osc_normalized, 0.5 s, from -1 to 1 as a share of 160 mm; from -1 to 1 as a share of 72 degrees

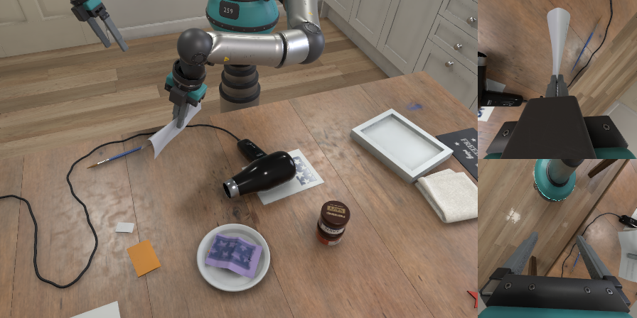R 350 -222 200, -16 29 -94, 24 94 25, 80. L 499 79 152, 1 -29 -96, 1 -96 29, 2. Camera 1024 499 744, -60 -29 -74, -45 89 1

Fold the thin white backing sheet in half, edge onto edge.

[0.110, 0.276, 0.077, 0.359, 0.256, -0.276, -1.00, -0.377, -0.175, 0.427, -0.423, -0.004, -0.006, 1.00]
